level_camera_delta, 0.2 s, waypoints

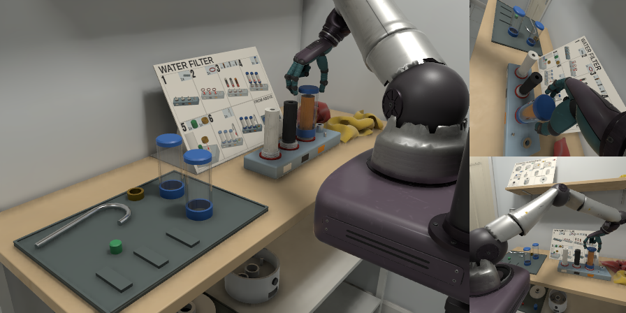R 206 297 1180, 0 100 1, -96 0 -27, 67, tips 15 5 124, 24 88 125, 6 88 125, -10 41 65, -21 39 59. Base. Camera 484, 0 39 92, 100 0 0

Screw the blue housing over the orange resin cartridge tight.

R502501499499485500500t500500500i500501500m500500500r500500500l500500500 B500500500
